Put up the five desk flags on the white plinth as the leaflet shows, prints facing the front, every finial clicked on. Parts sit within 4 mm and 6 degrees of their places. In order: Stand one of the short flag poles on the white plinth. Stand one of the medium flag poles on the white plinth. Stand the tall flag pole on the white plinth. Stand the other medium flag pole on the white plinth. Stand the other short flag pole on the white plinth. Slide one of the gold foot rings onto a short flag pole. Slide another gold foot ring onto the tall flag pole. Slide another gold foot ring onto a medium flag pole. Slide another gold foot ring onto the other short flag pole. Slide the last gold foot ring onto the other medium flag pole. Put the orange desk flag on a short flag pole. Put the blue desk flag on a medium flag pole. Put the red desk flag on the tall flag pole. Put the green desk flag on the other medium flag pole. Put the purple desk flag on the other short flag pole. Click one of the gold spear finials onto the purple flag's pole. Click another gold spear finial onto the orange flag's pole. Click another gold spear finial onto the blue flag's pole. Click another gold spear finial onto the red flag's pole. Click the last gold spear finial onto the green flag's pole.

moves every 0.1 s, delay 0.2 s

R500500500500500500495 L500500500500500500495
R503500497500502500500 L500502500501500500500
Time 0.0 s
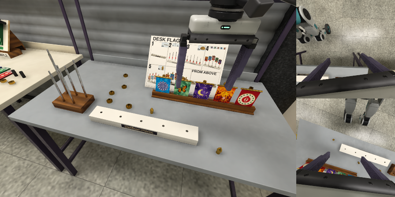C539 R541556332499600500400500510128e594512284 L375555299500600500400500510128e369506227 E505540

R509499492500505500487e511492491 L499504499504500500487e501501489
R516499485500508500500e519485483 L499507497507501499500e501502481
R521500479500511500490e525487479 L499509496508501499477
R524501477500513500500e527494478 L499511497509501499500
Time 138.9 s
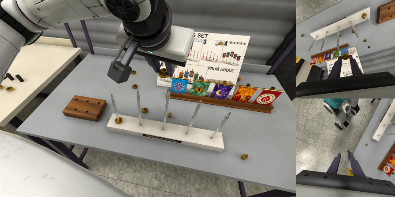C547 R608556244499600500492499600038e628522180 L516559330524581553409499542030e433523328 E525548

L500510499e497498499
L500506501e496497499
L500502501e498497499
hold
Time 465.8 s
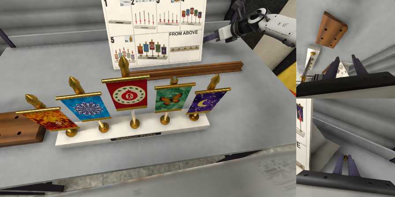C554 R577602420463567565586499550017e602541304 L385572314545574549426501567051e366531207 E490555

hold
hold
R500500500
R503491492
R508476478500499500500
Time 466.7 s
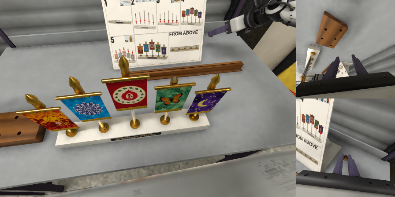C554 R580589411462566565586499551017e616531294 L385572314545574549426501567051e366531207 E490555

R492470463499489500500
R484469463499486500500
R480469464499484500500
R480471464500483501500
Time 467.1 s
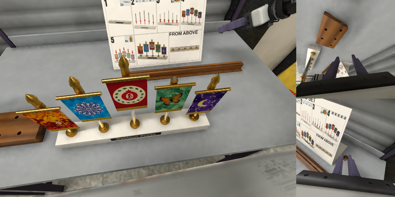C554 R580575394456566560580499560017e627527281 L385572314545574549426501567051e366531207 E490555

R480472463500483501500
R480472462499483500500
R478471461499483500500
R476471461499482500500e501493496
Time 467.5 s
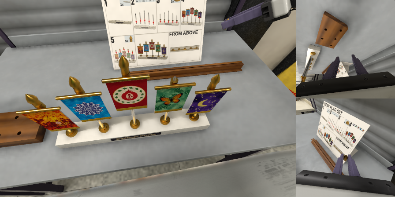C554 R571562378442566548564499577017e630526274 L385572314545574549426501567051e366531207 E490555

R475472462500482500500e499492500
R473476463500482500500e498493502
R472481464499482500500
R472484465499482501500
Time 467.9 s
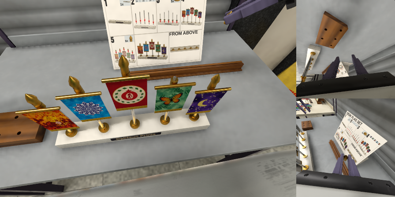C554 R561549361433567532542499591017e631523272 L385572314545574549426501567051e366531207 E490555

R471486466500482501500
R471487468500483500500
R470488469499483500500
R470489468499482500500
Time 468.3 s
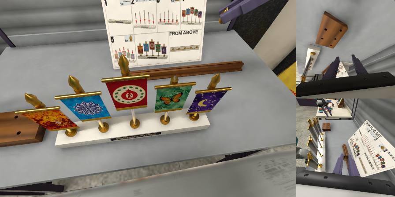C554 R549542346426566513516499599017e630521274 L385572314545574549426501567051e366531207 E490555

R469489468500482500500
R469488470500483501500e487488515
R470488470500483501500
R471488470500483500500
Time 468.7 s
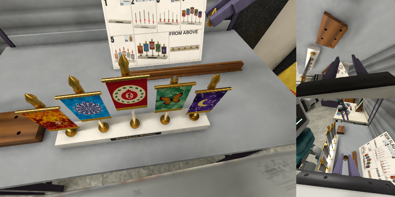C554 R535536332426567493490499599017e626517280 L385572314545574549426501567051e366531207 E490555

R473492467499485500500
R474495462499487501500
R477502459500490501500
R482510459
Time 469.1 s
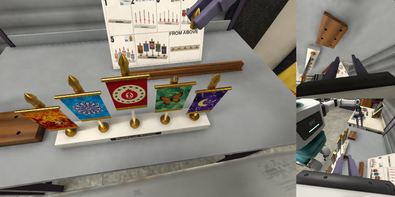C554 R522531318430567474465500594017e620512286 L385572314545574549426501567051e366531207 E490555

R489516469
R498518485e508504493
R502517496
R501514499
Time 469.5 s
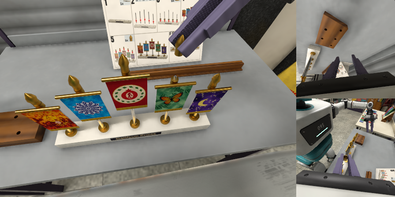C554 R514535301432567468457499590017e620513286 L385572314545574549426501567051e366531207 E490555

R500509499
hold
hold
hold
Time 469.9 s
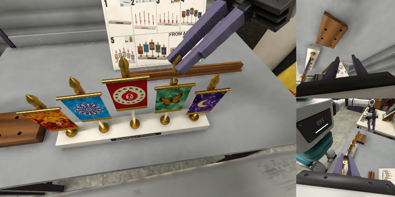C554 R514542299432566468457500590017e622516284 L385573314545574549426501567051e366531207 E490555

R500501501
R501503501
R501504500
R501504500
R501505500
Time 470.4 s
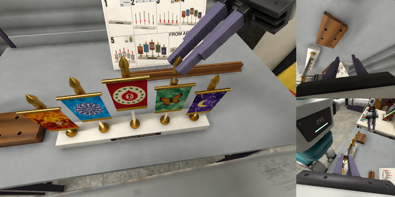C554 R514543300432566468457500590017e622516284 L385573314545574549426501567051e366531207 E490555

R500506500
R500506500
R500504500
R500502499
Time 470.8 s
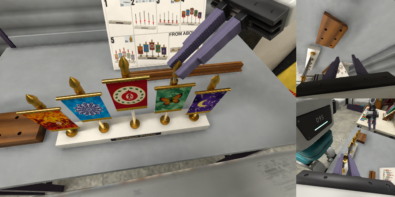C554 R515545300432566468457500590017e623517284 L385573314545574549426501567051e366531207 E490555

hold
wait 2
R500500501
R500500502
hold
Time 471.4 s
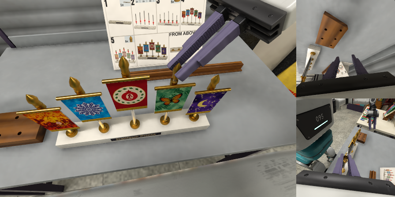C554 R515546299432566468457500590017e623518284 L385573314545574549426501567051e366531207 E490555

hold
hold
R500501500
hold
R499501499
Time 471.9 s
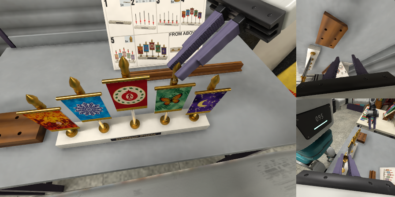C554 R515546300432566468457500590017e623518284 L385573314545574549426501567051e366531207 E490555

R499501499
hold
R500501500
hold
R500501500
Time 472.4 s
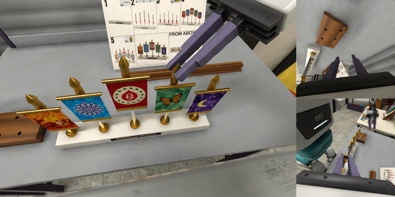C554 R514547300432566468457500590017e623518284 L385573314545574549426501567051e366531207 E490555

R501501500
R501501500
R500501500
R500501500
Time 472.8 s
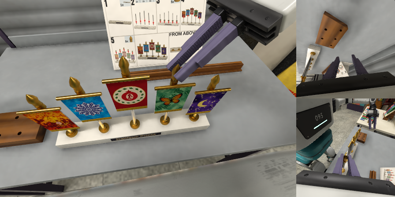C554 R514547300432566468457500590017e623518284 L385573314545574549426501567051e366531207 E490555

R500502500
hold
R501501500
R501501500
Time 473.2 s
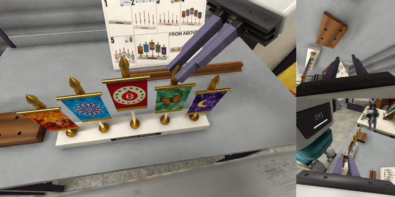C554 R515548300432566468457500590017e623518284 L385573314545574549426501567051e366531207 E490555

R500501500
hold
R499501500
hold
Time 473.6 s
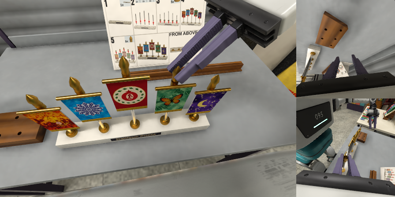C554 R515548300432566468457500590017e623519284 L385573314545574549426501567051e366531207 E490555

R499500500
hold
hold
hold
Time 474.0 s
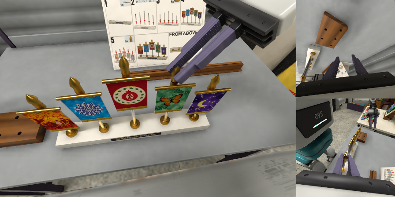C554 R514549300432566468457500590017e623519284 L385573314545574549426501567051e366531207 E490555

hold
R500500501
R500500502
R500500502
R500501501
R499502500
R499502500
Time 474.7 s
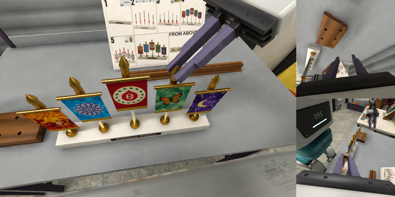C554 R514548300432566468457500590017e623519284 L385573314545574549426501567051e366531207 E490555

R500502501
R500503501
hold
R500503500
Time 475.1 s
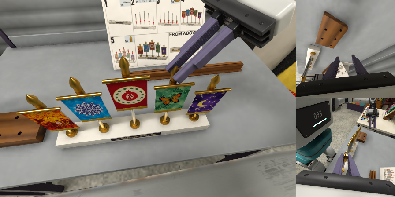C554 R514549301432566468457499590017e623519284 L385573314545574549426501567051e366531207 E490555

R500505500
R500506500
R500507500
hold
R501508500
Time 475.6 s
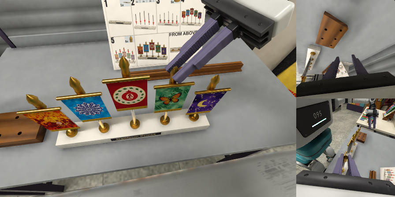C554 R514549301431565468457499590017e623519284 L385573314545574549426501567051e366531207 E490555

hold
hold
hold
R501504499
R501501499
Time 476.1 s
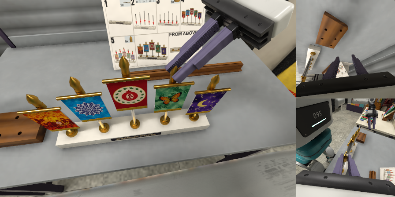C554 R514549301431565468457499590017e623520284 L385573314545574549426501567051e366531207 E490555

R500499499
R500496499
R500496499
hold
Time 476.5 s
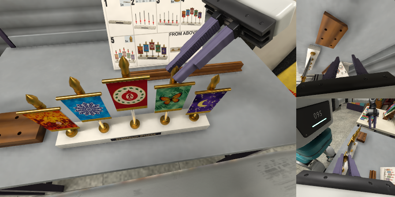C554 R514549301432566468457499590017e623519284 L385573314545574549426501567051e366531207 E490555

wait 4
R500501500
hold
R501502500
R501502500
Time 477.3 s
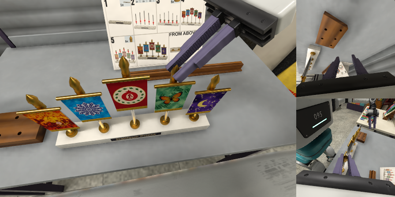C554 R514548301432566468457499590017e623519284 L385573314545574549426501567051e366531207 E490555

R501502500
R500502501499500499500
R500502501
R500503500
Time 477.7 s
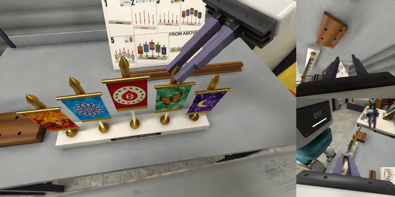C554 R514549301432566468457499590017e623519284 L385573314545574549426501567051e366531207 E490555

R500500500
hold
hold
hold
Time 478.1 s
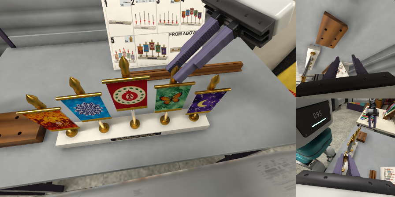C554 R514549301432566468457500590017e623519285 L385573314545574549426501567051e366531207 E490555

hold
hold
R500500499500500500524
hold
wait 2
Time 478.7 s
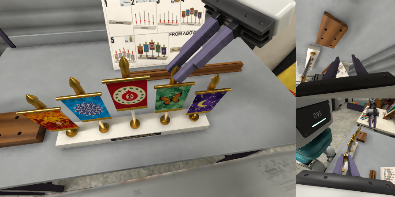C554 R514549301432566468457500590017e623519285 L385573314545574549426501567051e366531207 E490555

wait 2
R500499500
R500492501
R500483501
R500475500
